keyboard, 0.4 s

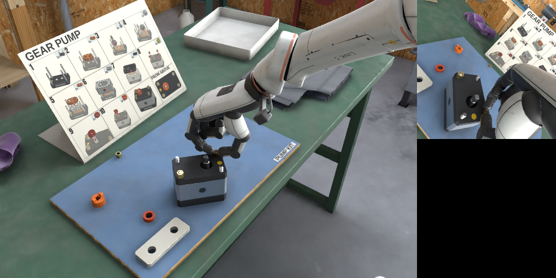R 14 608 669, 0 100 0, -92 0 39, 0, tips 23 51 154, 27 80 157, 10 64 89, -14 61 79, -31 59 72. Base. Camera 708, 0 64 77, 100 0 0

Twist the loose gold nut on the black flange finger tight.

> z4 thumb -3 -13 5 index -2 15 6
